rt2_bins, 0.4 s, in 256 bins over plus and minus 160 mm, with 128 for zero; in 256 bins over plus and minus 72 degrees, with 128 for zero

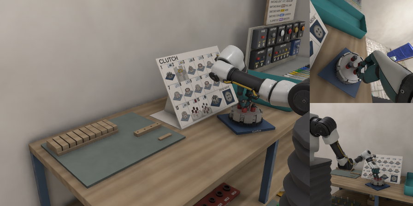R 488 -363 101, 1 -1 -100, -38 -92 0, 1, tips 14 35 124, 16 56 125, 7 45 63, -10 43 56, -22 42 51. Base. Camera -14 593 512, 68 -63 -37, -68 -73 -1

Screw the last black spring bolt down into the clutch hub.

0 128 128 130 128 128 149 255 126 119 131 127 137 132 128 128 128 128 128 128 128 128 128 128 128 128
